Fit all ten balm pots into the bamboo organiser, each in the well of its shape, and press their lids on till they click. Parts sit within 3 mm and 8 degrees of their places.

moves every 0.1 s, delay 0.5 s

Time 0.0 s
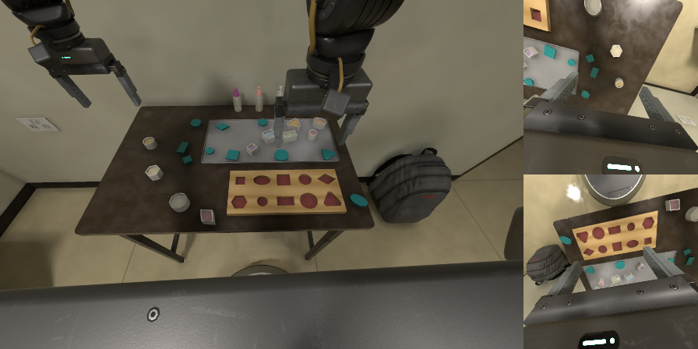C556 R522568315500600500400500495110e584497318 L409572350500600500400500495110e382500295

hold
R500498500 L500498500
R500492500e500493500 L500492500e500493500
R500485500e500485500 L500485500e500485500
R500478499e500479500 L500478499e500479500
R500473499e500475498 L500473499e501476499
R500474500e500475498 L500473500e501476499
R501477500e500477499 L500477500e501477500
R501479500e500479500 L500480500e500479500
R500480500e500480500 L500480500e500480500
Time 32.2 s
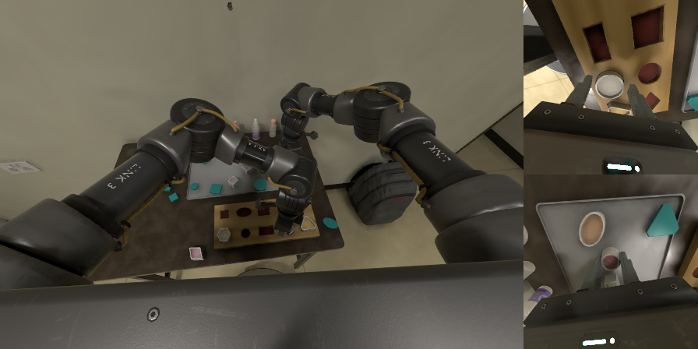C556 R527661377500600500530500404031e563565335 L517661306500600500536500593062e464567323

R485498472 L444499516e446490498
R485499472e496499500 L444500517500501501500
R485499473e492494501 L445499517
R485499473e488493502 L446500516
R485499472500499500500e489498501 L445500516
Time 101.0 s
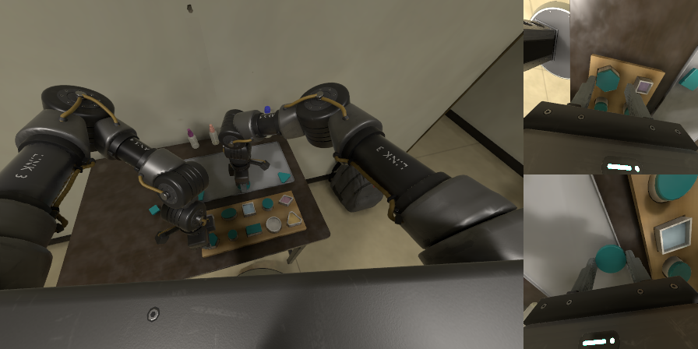C556 R482662347500600500510500400053e533564330 L453656295500600501472499596051e407562325

R522500468 L456509523500490500500
R522502468 L454511522501490500500
R523503468e513503501 L454512522501489500500
R523505468 L456513521500489500500
R522507469499499500500 L460513520500489500500
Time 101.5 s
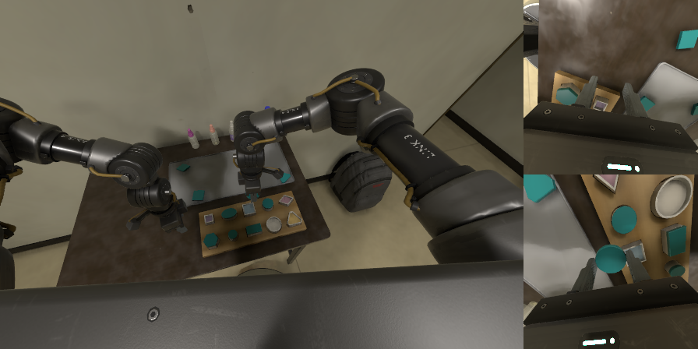C556 R493655332500600501510501401053e548560335 L430656306500600500455500589046e377557310

R518510474 L469513516501490501500
R514510481 L478512512501492501500e497503496
R508508489 L488508507500495500500
R503504496 L495504502500498500500
R501501499 L499501500
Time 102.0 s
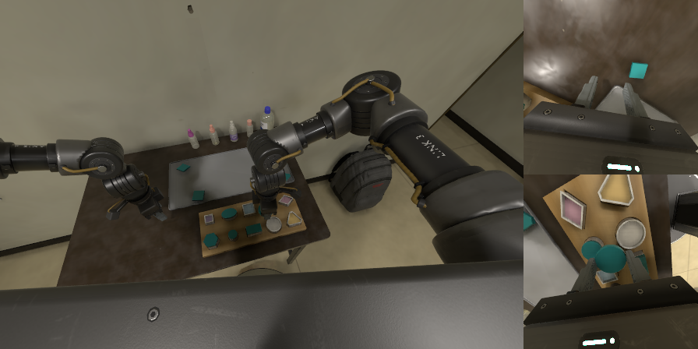C556 R504656316500600501511501401053e556562336 L406662318500600500439500579046e362558295

hold
hold
hold
R500501500 L500501500
R500502499 L500502500
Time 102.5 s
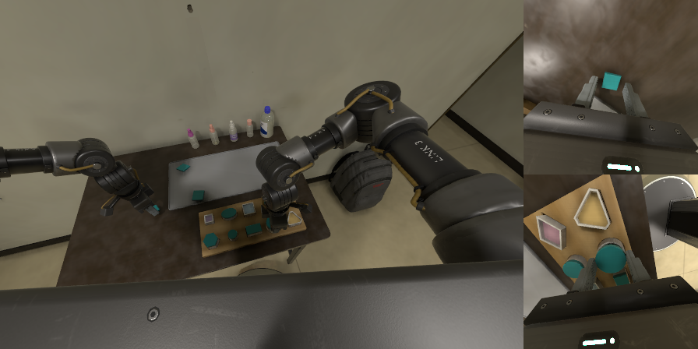C556 R510660307500600500512500401053e558566335 L396667323500600500430500571046e359559292

R500505499 L500504500
R500508500 L500504500
R500510500 L500504500
R500510500 L500504500
R500509500 L501504500
R500508500 L500504500
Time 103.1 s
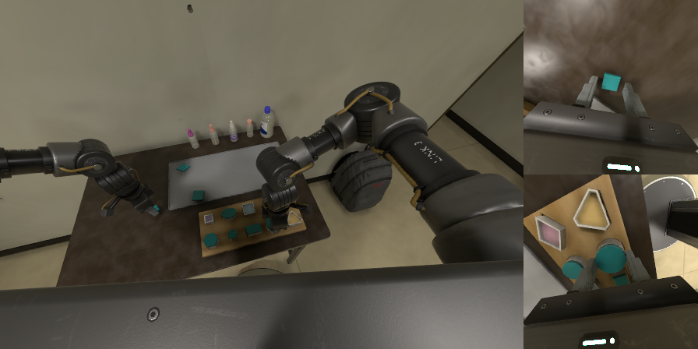C556 R510661307500600500512500401053e559567335 L396668323500600500430500571046e359560292

R500504500 L500503501
R500500500
hold
R500500500500500500514 L500499500500500500475
R500500500500500500512
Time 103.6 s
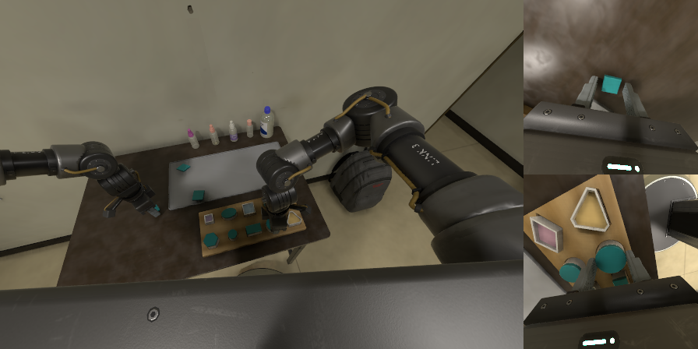C556 R510663308500600500512500401053e559569335 L396670323500600500430500571046e360561293

hold
R500499500
hold
hold
R501494501 L504496499
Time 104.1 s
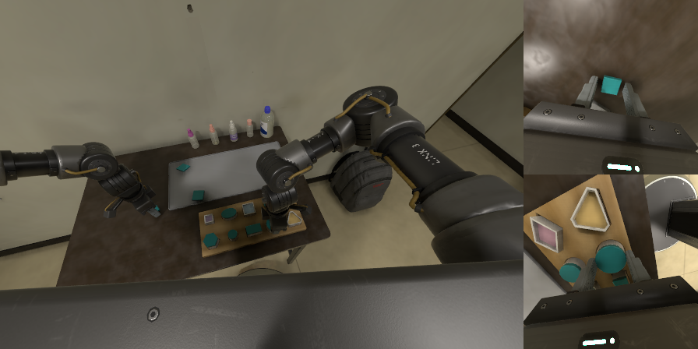C556 R510663307500600500512500401055e559569335 L396670323500600500430500571046e360561293

R501483502e497479503 L510488498500500500490
R503478512500496500500e502471504 L521482496500503500500
R506481529500489500500e514472504 L534483493500507500500
R510490543500485500500e521482502 L543487491500511500500
R512498548500483500500e521488501 L546489492500512500500
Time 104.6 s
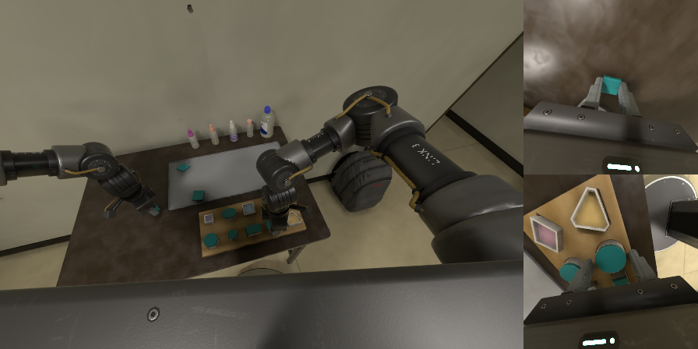C556 R510663307500600500512500401065e559569335 L396670323500600500430500571029e360561293

R512504549500482500500 L546490492500512500500
R510507548500482500500 L546492491499512500500
R510509547500483500500 L545494490499513500500
R510511547501483500500 L545494491500512500500e539499529
R511513546501483500500 L547495491500512500500
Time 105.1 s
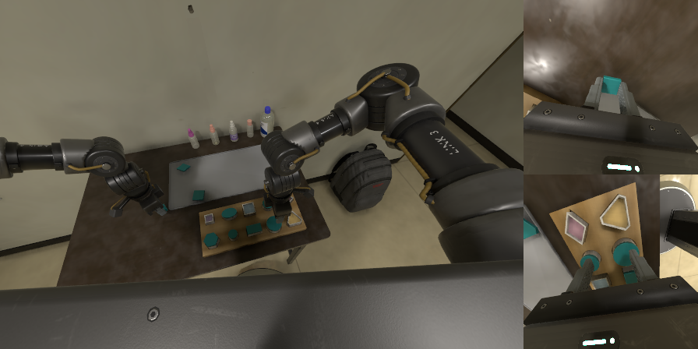C556 R513655318500600500524500403065e563558337 L409664321500600501436499577029e364559298

R511514545501482500500e494502500 L547496491500512500500
R509515539500483501500e491503500 L541500491500512500500
R506514530501485501500 L532503493500511499500
R503511518501489500500 L521504495499508499500
R501506508 L509503498
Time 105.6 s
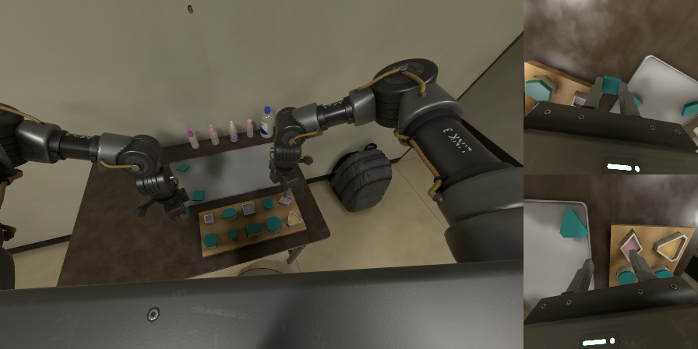C556 R518659343500600500553499415065e569557336 L432660316500600501455499589029e380559312

R500502502500498500500 L502501499500501500500
hold
L500500500
R500500499
hold
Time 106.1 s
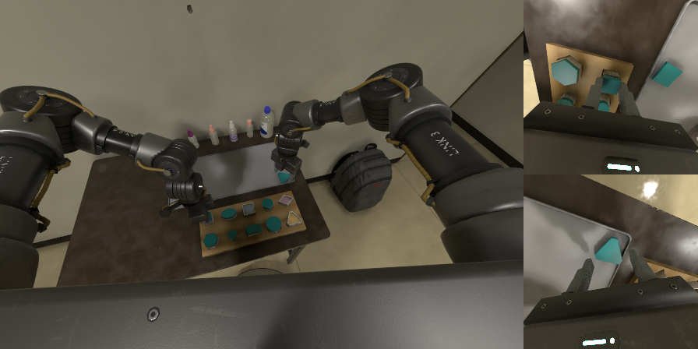C556 R522666360500600500574500433065e565559336 L451660312500600500473500596029e398561322

R499501500 L499501500
R499502501500499500500 L498502500
R499503501 L498504500
R499504501 L499507500
R500504501 L500509500
R500504500 L500510500
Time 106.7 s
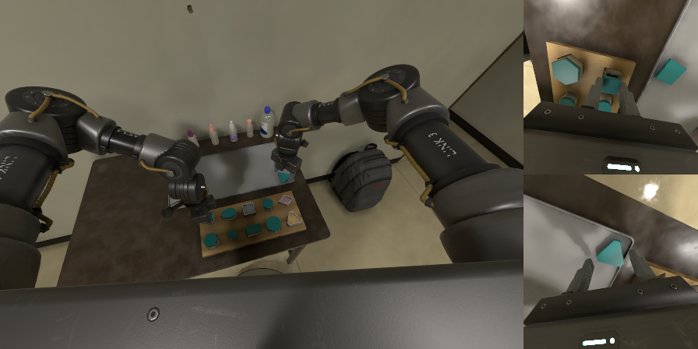C556 R522666361500600500575500434065e565559336 L452660312500600500474500597029e399562322

R500504500 L500509500
R500504500
R500503501 L500506500
R500503502 L500502500
R500501501500500500475 L500500500500500500515
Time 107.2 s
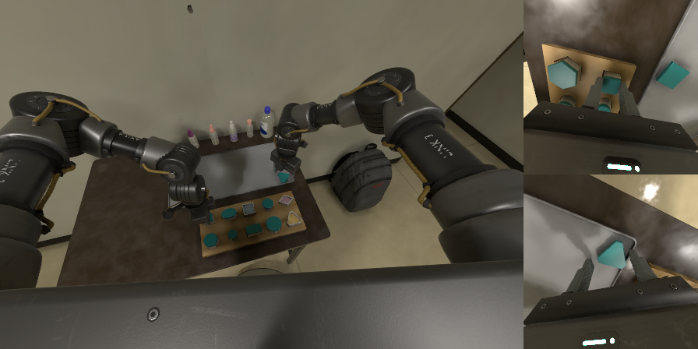C556 R522668362500600500576500435065e564561336 L451663312500600500474500596029e399564322

R500500500 L500500500500500500511
hold
hold
hold
hold
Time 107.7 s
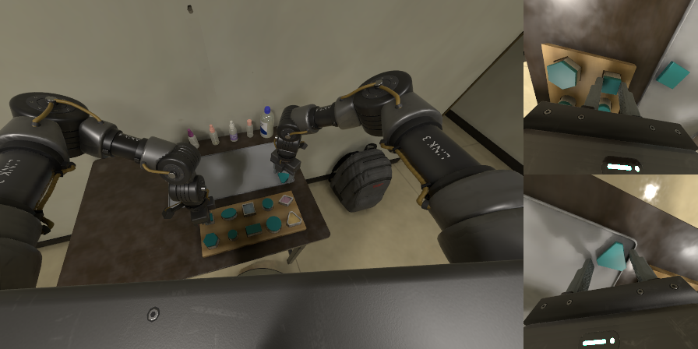C556 R522670361500600500576500435065e563562336 L451663312500600500474500597029e399564322

R500498500 L500498500
R500488499500500500490 L499488501
R500477496 L497478506500501500511
R502475486500505500500 L488479520500505500500
R503479475500509499500 L478486535500510500500e480480492
R504486469500512500500 L472494544500512500500e479483491
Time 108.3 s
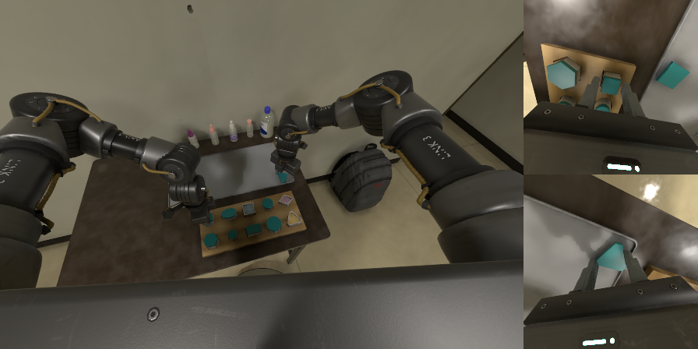C556 R522670361500600500576500435047e563562336 L451663312500600500474500597040e399564322

R503490467500512500500 L470499547500512500500
R505494465499512500500 L470503546500512500500
R505495465499512500500 L471505546501513500500
R505497464499512500500e509500499 L471508546501513501500
R504498464500512500500e506501499 L472509545500513501500
